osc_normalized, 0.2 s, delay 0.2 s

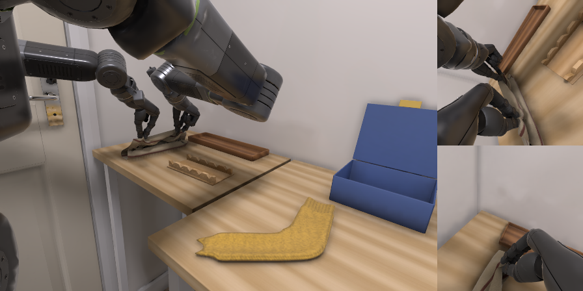R 598 -342 70, 29 20 -94, 57 -82 0, 0, tips 14 39 125, 25 50 125, 6 52 126, -10 43 57, -21 41 52. L 510 -224 76, 28 20 -94, -57 82 1, 0, tips 15 -39 126, 24 -50 126, 8 -50 127, -10 -43 58, -21 -41 53. Base. Camera -242 -285 273, 93 -22 -30, -22 -97 3

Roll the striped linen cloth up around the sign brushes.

[-0.040, -0.025, -0.068, 0.031, -0.035, 0.007, 0.99, 0.000, 0.000, 0.000, 0.000, 0.000, 0.000, 0.000, 0.000, 0.000, 0.000, 0.000, 0.000, 0.000, 0.000, 0.000, -0.045, -0.029, -0.084, 0.025, -0.032, 0.001, 1.00, 0.000, 0.000, 0.000, 0.000, 0.000, 0.000, 0.000, 0.000, 0.000, 0.000, 0.000, 0.000, 0.000, 0.000, 0.000, 0.000, 0.000, 0.000]
